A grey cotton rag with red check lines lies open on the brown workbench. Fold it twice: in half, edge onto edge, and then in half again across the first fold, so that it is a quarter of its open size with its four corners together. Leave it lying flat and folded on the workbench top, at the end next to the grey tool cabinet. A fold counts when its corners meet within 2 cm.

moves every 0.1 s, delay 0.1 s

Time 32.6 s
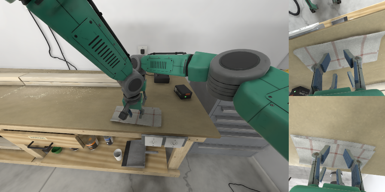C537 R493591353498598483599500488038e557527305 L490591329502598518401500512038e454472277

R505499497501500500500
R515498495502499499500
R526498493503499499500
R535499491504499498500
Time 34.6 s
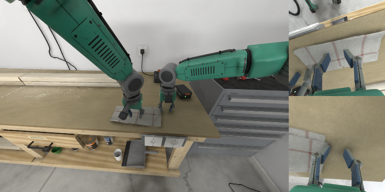C537 R531598344507600499600493494038e595516301 L490591329502598518401500513038e453472278

R499502499
hold
R500501500
R500501502
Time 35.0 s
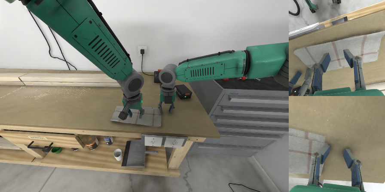C537 R531598345506600499600494494037e595517301 L490591329502598518401500513038e453472278

R501501504
R501501505
R501501505
R500500505
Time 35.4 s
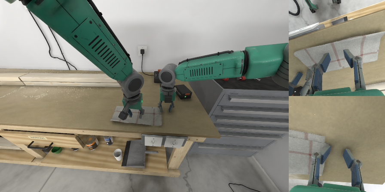C537 R531598347506600499600494494037e594517302 L490591329502598518401500513038e453472278

R500500504
hold
hold
hold
R501496500 L493498508500499500500
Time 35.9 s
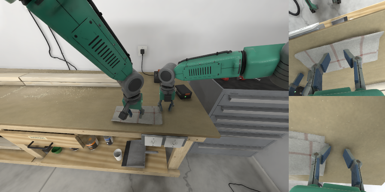C537 R531598348506600499600494494037e594518302 L490591329502598518401500513038e453472278

R499492500 L486498519
R490490505502500501500 L480499528500498500500
R479491511504499502500 L476500534500497500500
R469494516505499503500e477508507 L476503535500497500500
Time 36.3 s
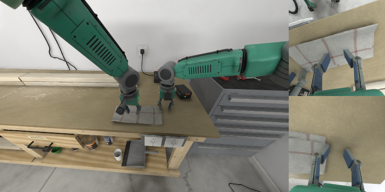C537 R528595350505600501600495494038e590516302 L484591339501598517401500510038e447475284

R465498519505499503500e473513508 L477507533500497500500
R472503515504499503500 L482510525
R481505509503499502500 L488511515
R491505504 L495509506
